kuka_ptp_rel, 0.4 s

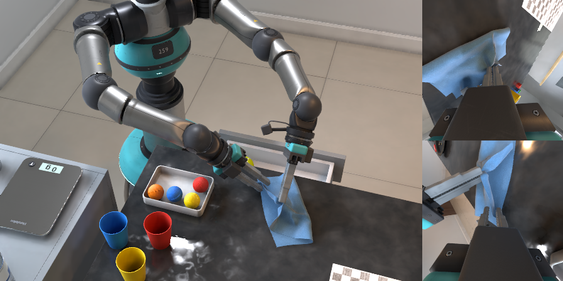R joints 97 20 -108 64 -57 38 -132, 594 44 781, 34 60 -72, -16 -72 -68, 16. L joints 89 14 -82 31 108 -59 71, 671 57 807, 43 -51 -74, 73 -30 62, 2. Torso joints 28. Camera 1386 -457 1923, -63 29 -72, 45 89 -3

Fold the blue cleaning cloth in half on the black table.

R: PTP_REL {A1 -0.19, A2 0.94, A3 -0.19, A4 1.08, A5 -0.32, A6 -0.51, A7 -0.03}
R: GRIP(0.0)
L: PTP_REL {A1 0.00, A2 0.03, A3 -0.01, A4 0.06, A5 -0.01, A6 0.01, A7 0.04}
L: GRIP(0.4)
